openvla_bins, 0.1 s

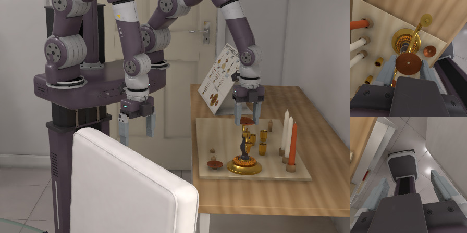R -114 62 1559, -2 95 32, -70 21 -68, 94. L 241 15 1731, -2 95 33, -97 5 -22, 54. Base. Camera 751, 2 -95 -32

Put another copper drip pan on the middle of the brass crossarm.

128 128 128 128 128 128 255 129 129 127 127 129 129 120 128 128 128
